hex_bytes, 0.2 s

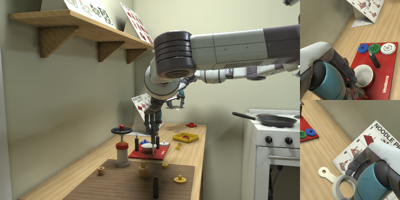R 186 252 1766, 0 100 0, -98 0 -19, 54, tips 21 19 153, 33 91 155, 9 95 154. L 14 311 1249, 0 100 0, 52 0 -86, 9, tips 22 -41 153, 34 -70 154, 9 -71 155. Base. Camera 457, 0 12 99, 100 1 0

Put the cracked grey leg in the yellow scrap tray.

800800800800800800ABE8008008008008008008008008008067FA7C0800800800FFF800800800800800800800800800800800800
